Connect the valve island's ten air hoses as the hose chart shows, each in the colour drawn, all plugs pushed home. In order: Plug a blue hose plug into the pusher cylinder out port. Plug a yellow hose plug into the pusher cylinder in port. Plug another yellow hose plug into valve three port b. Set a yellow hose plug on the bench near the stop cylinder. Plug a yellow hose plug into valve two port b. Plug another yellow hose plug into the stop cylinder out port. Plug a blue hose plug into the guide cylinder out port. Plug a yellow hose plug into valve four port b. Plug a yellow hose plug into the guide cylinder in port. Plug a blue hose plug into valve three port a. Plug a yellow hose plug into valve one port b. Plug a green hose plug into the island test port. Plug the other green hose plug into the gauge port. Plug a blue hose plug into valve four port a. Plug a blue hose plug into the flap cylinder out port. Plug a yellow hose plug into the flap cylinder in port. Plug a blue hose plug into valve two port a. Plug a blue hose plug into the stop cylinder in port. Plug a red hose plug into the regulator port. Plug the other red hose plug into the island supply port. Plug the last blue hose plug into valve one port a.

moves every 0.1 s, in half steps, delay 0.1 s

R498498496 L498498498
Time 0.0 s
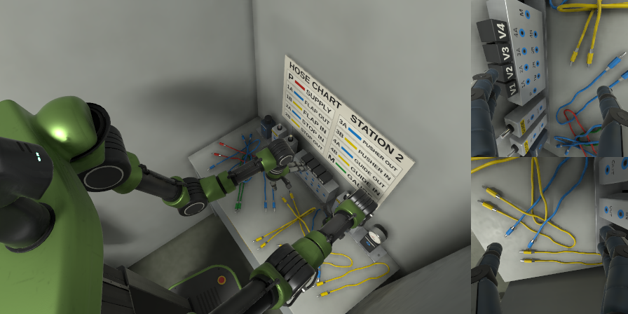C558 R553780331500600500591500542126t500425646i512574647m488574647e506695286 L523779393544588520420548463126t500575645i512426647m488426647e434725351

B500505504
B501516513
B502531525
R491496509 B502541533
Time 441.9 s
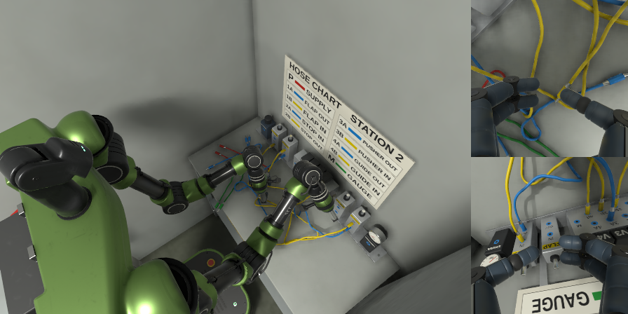C558 R554771357528594518460494592023t500479629i512520630m488520631e479750303 L501801390525595517493519402025t500522630i512480631m488480631e409761367

L507512489492486503500
L503506494
L500502496498496500500
hold
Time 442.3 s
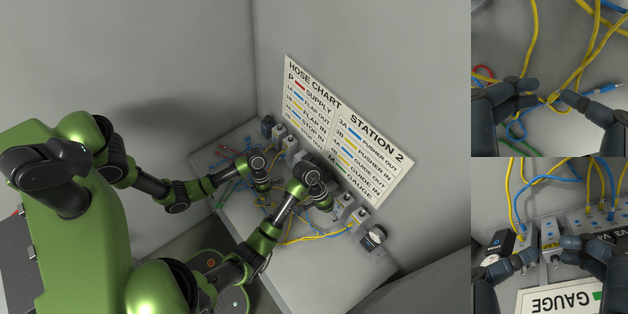C558 R554771357528594518460494592023t500479629i512520630m488520631e479750303 L502804388520597513502513401025t500522630i512480631m488480631e411761368

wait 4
R498498500 L498500500
hold
hold
R500500500
hold
hold
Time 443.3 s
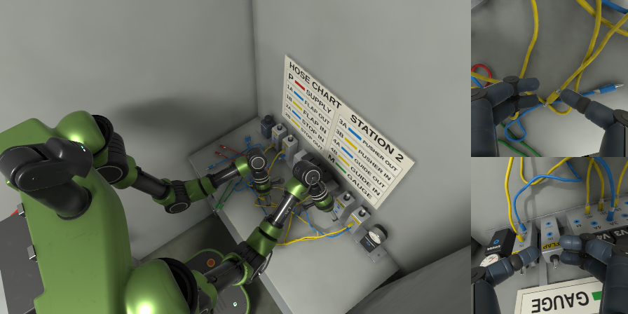C558 R554771358528594518460494592023t500479629i512520630m488520631e479750304 L502805388519597513503513401025t500522630i512480631m488480631e411761368

R498496498
R498488498e500490500 L500488498e502488502
R498474498e500474500 L500474498e502474502
R498464498e500464500 L500462498e502462502
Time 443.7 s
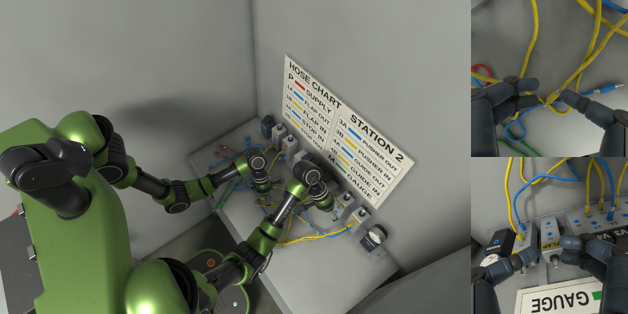C558 R554771358528594518460494592023t500479629i512520630m488520631e479750304 L502804388519597513503513401025t500522630i512480631m488480631e411760368

R498466498e500464500 L498466498e502464502
R498478498 L498480498
hold
hold
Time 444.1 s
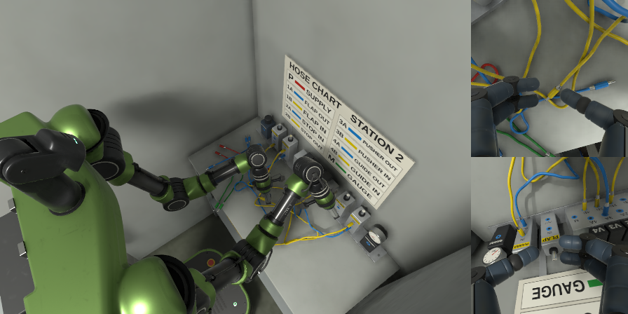C558 R554765358528594518460494592023t500479629i512520630m488520631e479744304 L502798388520597513503513401025t500522630i512480631m488480631e411755368

hold
hold
R498498498
hold
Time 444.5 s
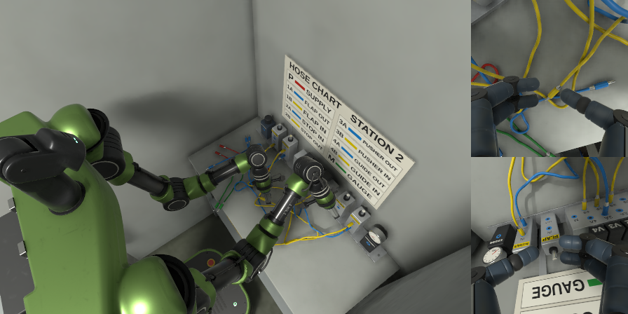C558 R554765358528594518460494592023t500479629i512520630m488520631e479744304 L502798388519597513503513401025t500522630i512480631m488480631e411755368

L496498499502504500500
L496500497504510498500
L493502495506518497500
L491504493508524497500
L491506493510528499500
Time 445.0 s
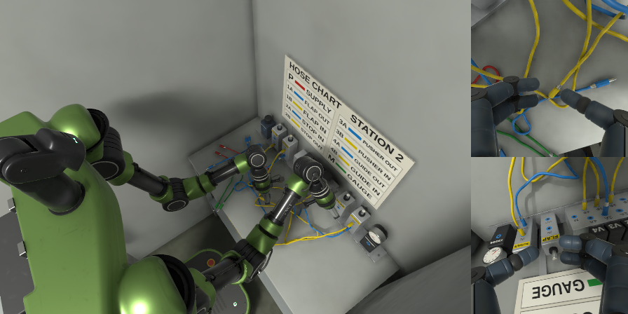C558 R554765358528594518460494592023t500479629i512520630m488520631e479744304 L502799388521597514498515401025t500522630i512480631m488480631e410755368

L491508493508530499500
L491510495508530499500
L489512495506530499500
L489516495506530499500
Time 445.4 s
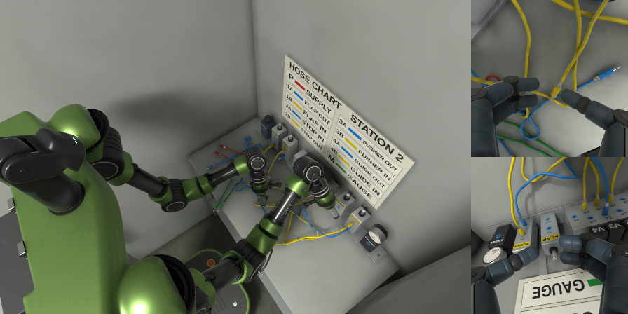C558 R554765358528594518460494592023t500479629i512520630m488520631e479744304 L501800387525596515480520404025t500522630i512480631m488480631e410755367

L491518493504530500500
L491524493504530500500
L489528495502530502500t500499500
L491534495499528504500
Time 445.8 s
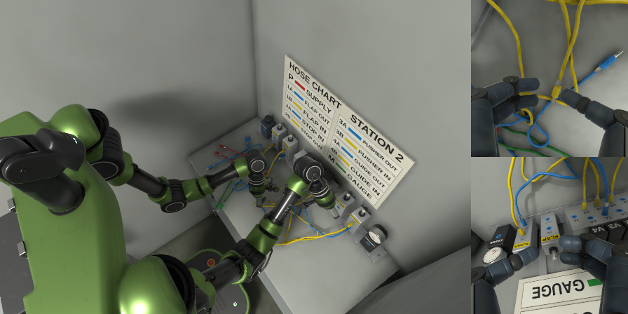C558 R554765358528594518460494592023t500479629i512520630m488520631e479744304 L499804386528595512462523410025t500522630i512480631m488480631e409755367

L494536497497522506500i500501500
L496538497493514511500m500501500
L498536498492506513500m500501500
L498532498492502513500t500497498i500502499m500502499
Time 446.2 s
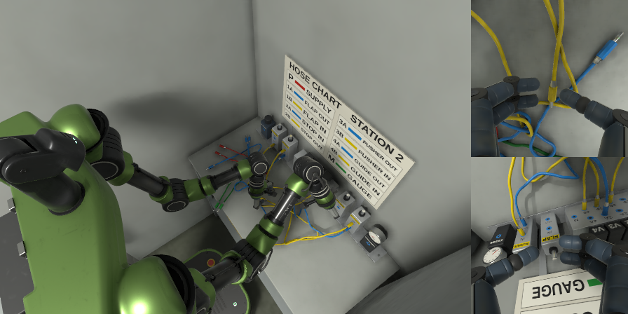C558 R554765358528594518460494592023t500479629i512520630m488520631e479744304 L498811385526596507449520416023t500521630i512480631m488480631e411755367

L500528500492500513500t500498500i500502500m500502500
L498522498493500511500t500497499i500502499
L498514500495500507500t500496498i500504498m500503499
L498506498t500500501i500501500m500501500
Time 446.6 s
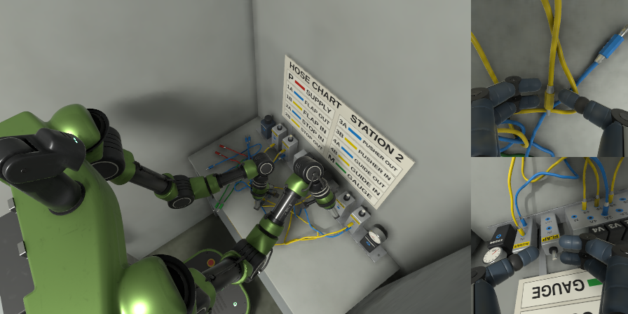C558 R554765358528594518460494592023t500479629i512520630m488520631e479744304 L498816385518598501447511416019t500519629i512482631m488482630e417753370

Lt500501501i500500501
hold
hold
hold
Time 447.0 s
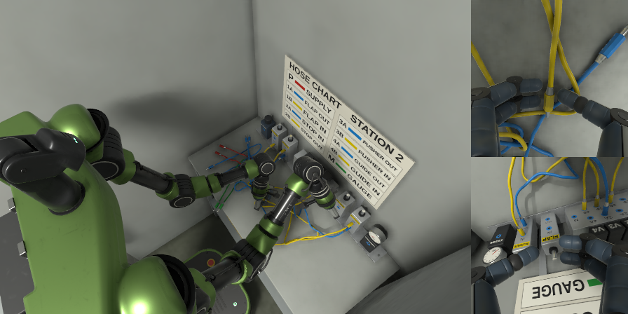C558 R554765358528594518460494592023t500479629i512520630m488520631e479744304 L498817385516599500447509416018t500518629i512483631m488483630e417752370

L498500500
L498502502t500496500i500505500m500504500
Lt500495500m500505500
Lt500495500i500505500
Lt500495500i500505500m500505500
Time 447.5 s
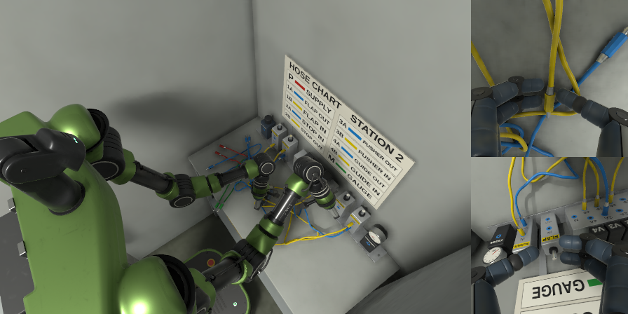C558 R554765358528594518460494592023t500479629i512520630m488520631e479744304 L498818385516599500447509416012t500515629i512486631m488485630e417752370

Lt500501500i500505500m500499500
Lt500499499i500501499m500501499
Lt500494497i500504497m500504498
Lt500490495i500506496m500507497
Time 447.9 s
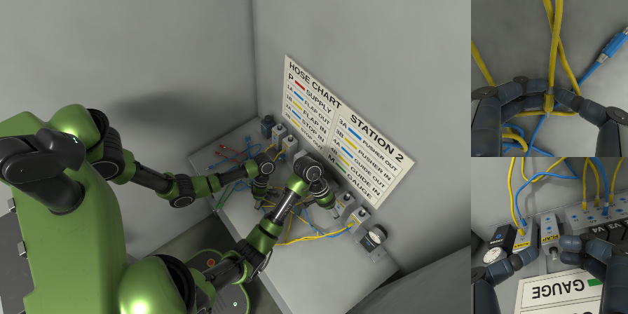C558 R554765358528594518460494592023t500479629i512520630m488520631e479744304 L498818385516599500447509416009t500515630i512490631m488487631e417752370

Lt500488493i500508495m500509496
hold
Lt500490494i500508496
L500492498504504498500
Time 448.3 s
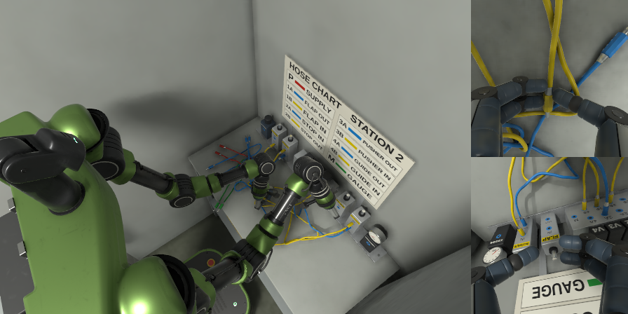C558 R554765358528594518460494592023t500479629i512520630m488520631e479744304 L498818385516599500447509416006t500512629i512489630m488488630e417752370

L500484496505508493500
L501478496507510489500
L500476496507510489500
L500484498505508493500
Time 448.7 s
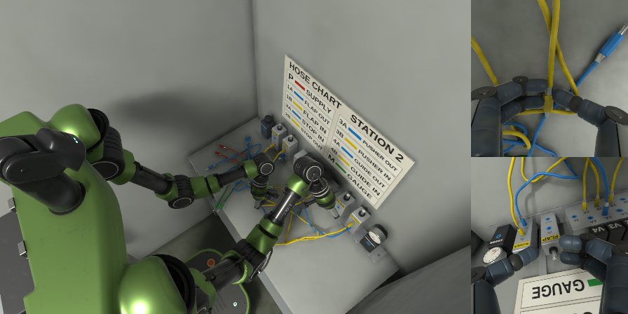C558 R554765358528594518460494592023t500479629i512520630m488520631e479744304 L498816385520598502444513418006t500512629i512489631m488488630e416753369

hold
hold
L500498498
hold
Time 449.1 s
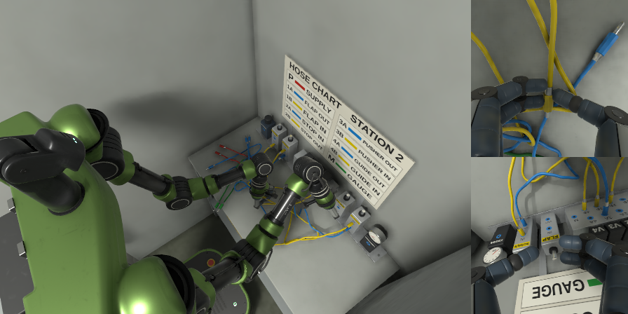C558 R554765358528594518460494592023t500479629i512520630m488520631e479744304 L498814385523597504442517421006t500512629i512489631m488488630e415753369

L498498498502500498500t500490494m500509496
L498496498503502496500t500489493i500509495
L500496496509506491500m500510495
L501492496513512488500
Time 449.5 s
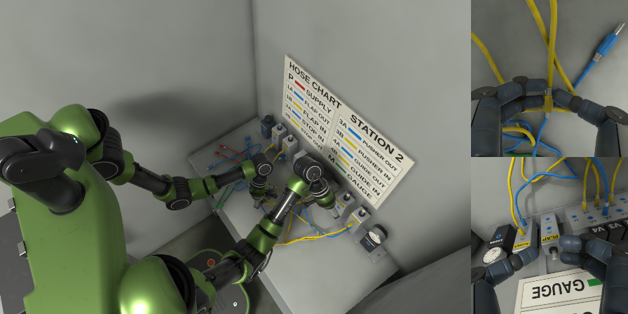C558 R554765358528594518460494592023t500479629i512520630m488520631e479744304 L499813385524597504442518421006t500512629i512489631m488488630e414754368

L502488498519520488500
L504482500521526487500
L504480500523528489500
L504480500523528491500
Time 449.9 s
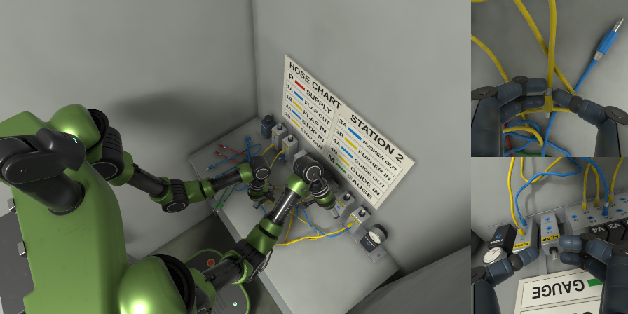C558 R554765358528594518460494592023t500479629i512520630m488520631e479744304 L499812385532594511435530430006t500511628i512489631m488488630e410755366

L504482501523528493500
L504484501522530495500
L506486503522530497500
L507488505522532499500
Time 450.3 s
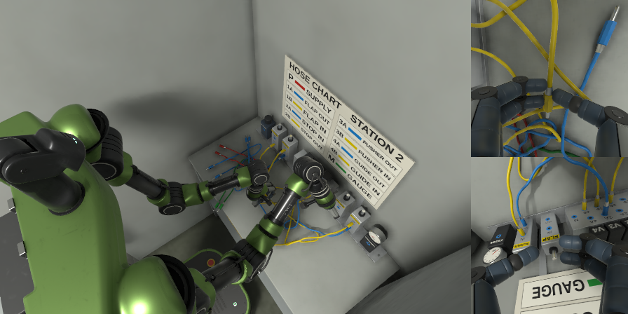C558 R554765358528594518460494592023t500479629i512520630m488520631e479744304 L501808386539590517426542448006t500511628i512489631m488488630e408756364

L507490505520532501500
L509490507519532504500
L511492507519532504500
L511492511517534504500
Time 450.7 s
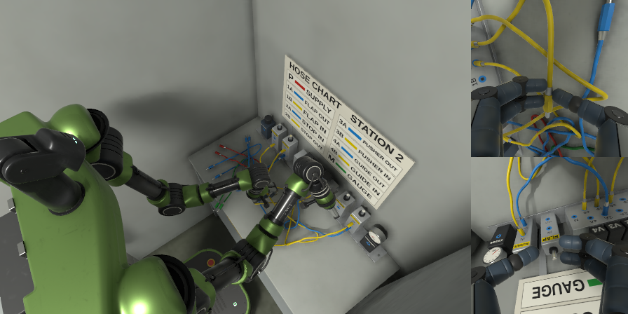C558 R554765358528594518460494592023t500479629i512520630m488520631e479744304 L502807387542588520417547469006t500511628i512489631m488488630e409756363

L512492513515534506500
L512490515513534508500
L512492515511534509500
L514492516507536509500
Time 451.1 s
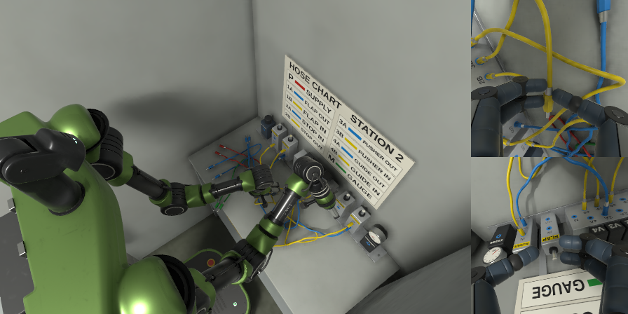C558 R554765358528594518460494592023t500479629i512520630m488520631e479744304 L505805389543588520411546492006t500511628i512489631m488488630e411755363

L512494515503534510500
L509496511503522508500
hold
hold
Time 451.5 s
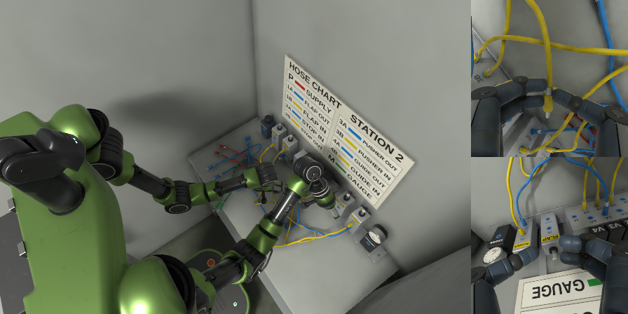C558 R554765358528594518460494592023t500479629i512520630m488520631e479744304 L507804392542590514409540512006t500511628i512489631m488488630e415754364

L498498498
hold
hold
L500498500498504500500
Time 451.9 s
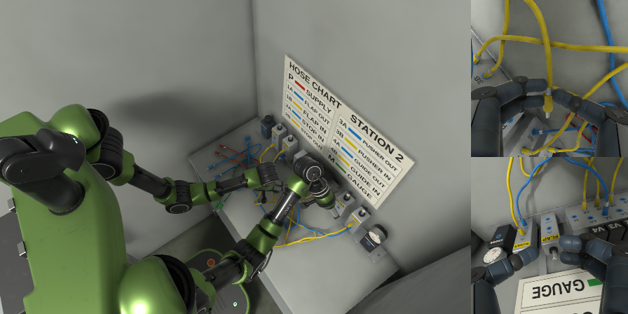C558 R554765358528594518460494592023t500479629i512520630m488520631e479744304 L507805392541590514409540513006t500511628i512489631m488488630e416753364

L505498505499514504500
L511496511497524508500
L516496514496532513500
L516496516492534513500
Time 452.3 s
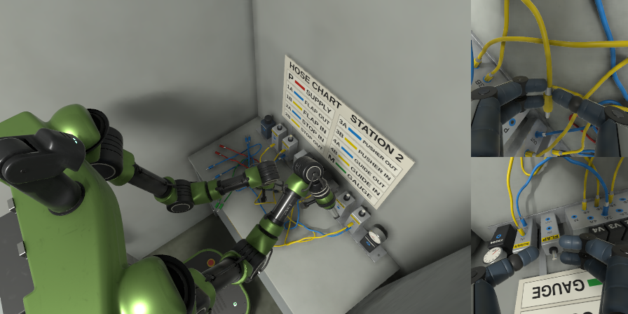C558 R554765358528594518460494592023t500479629i512520630m488520631e479744304 L508804393540591510409538519006t500511628i512489631m488488630e418753365

L516496516490534513500
L516496514490532513500
L518496514491534511500
L518498514491534507500
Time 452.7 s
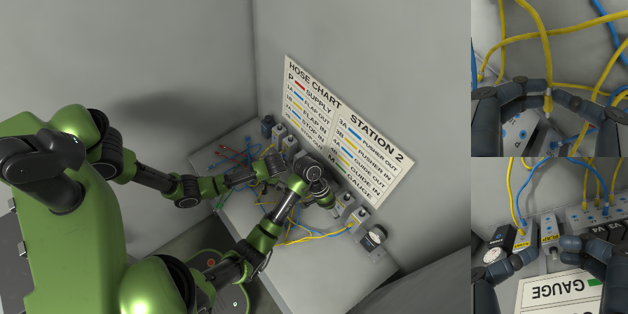C558 R554765358528594518460494592023t500479629i512520630m488520631e479744304 L512804395533594497412532536006t500511628i512489631m488488630e425749369

L518502514492536501500
L518504514495536495500
L520504516497536492500
L520506518495536491500
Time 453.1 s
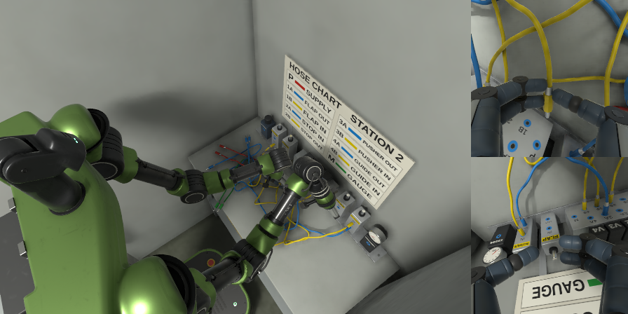C558 R554765358528594518460494592023t500479629i512520630m488520631e479744304 L515805398529595485422532553006t500511628i512489631m488488630e430747371

L524508517495536491500
L527512519495536491500
L535516522495534493500
L541520525495532493500
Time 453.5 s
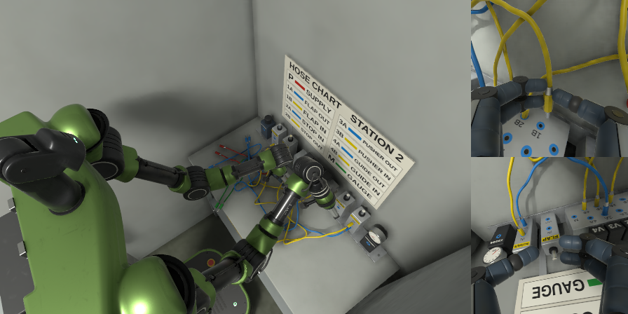C558 R554765358528594518460494592023t500479629i512520630m488520631e479744304 L520806401529592475438538568006t500511628i512489631m488488630e433745374

L541518523497524494500
L535518520500516496500
L526514515500508496500
L517510510500506498500
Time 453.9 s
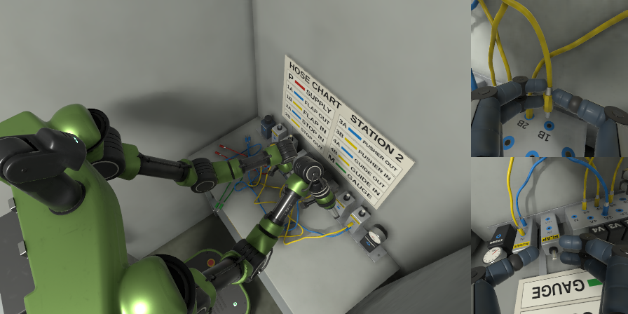C558 R554765358528594518460494592023t500479629i512520630m488520631e479744304 L527810405527591468451542577006t500511628i512489631m488488630e440738379

L509504505
hold
L500498500502500498500
hold
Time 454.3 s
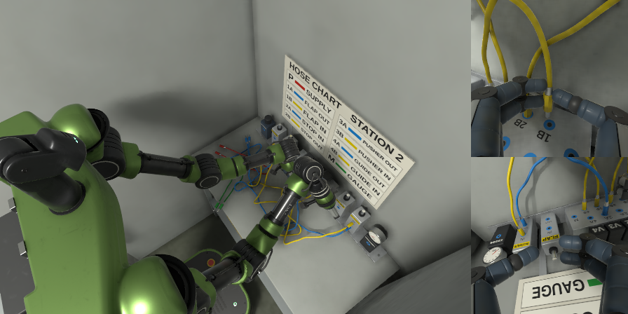C558 R554765358528594518460494592023t500479629i512520630m488520631e479744304 L530812406527590467453542578006t500511628i512489631m488488630e444735380

hold
L497496504
L497496510502502498500
L500496512
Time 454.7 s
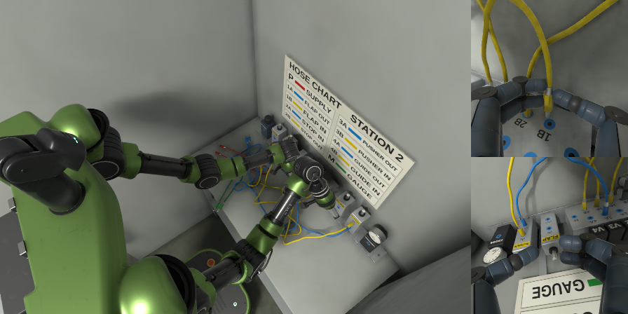C558 R554765358528594518460494592023t500479629i512520630m488520631e479744304 L530812406528590468454542578006t500511628i512489631m488488630e443736380

L503498508
L507498505500502500500
L506498503
L504498503
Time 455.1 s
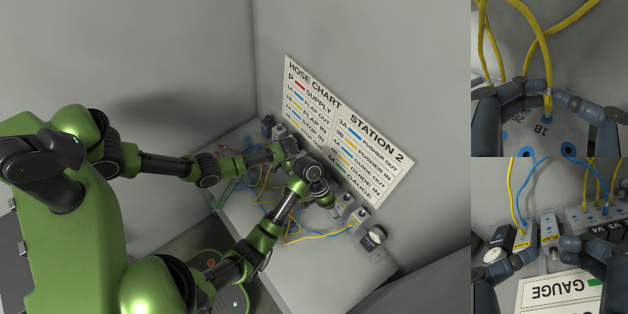C558 R554765358528594518460494592023t500479629i512520630m488520631e479744304 L531812408528590468455542579006t500511628i512489631m488488630e444735381

L502498504
L502498504
L504498503
hold
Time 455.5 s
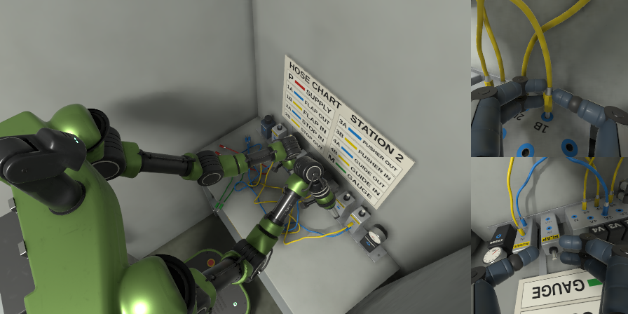C558 R554765358528594518460494592023t500479629i512520630m488520631e479744304 L532812409528590468455542579006t500511628i512489631m488488630e446733382

hold
hold
L498496498500498500500t500487492i500511494m500511494
L498496498498496502500t500485490i500513493m500512493
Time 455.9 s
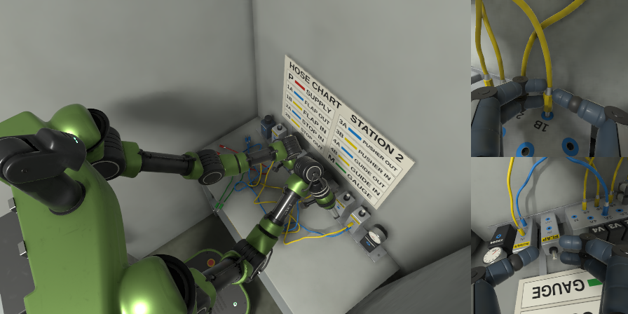C558 R554765358528594518460494592023t500479629i512520630m488520631e479744304 L533812409528590468455542579006t500511628i512489631m488488630e447732382

L500498500m500513493
L502498504
L504498503
L504498503
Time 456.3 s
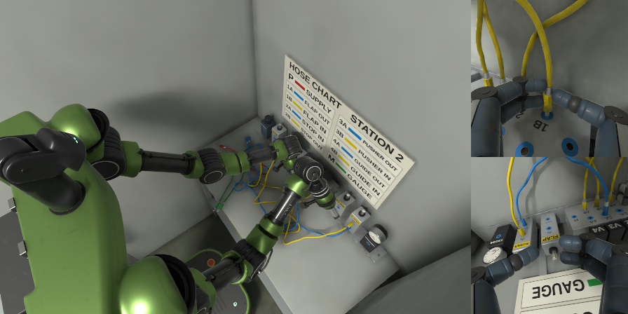C558 R554765358528594518460494592023t500479629i512520630m488520631e479744304 L533812410527590467453542578005t500511628i512489631m488488630e448730383

L506498503
L507498505
L507498505
L505496505
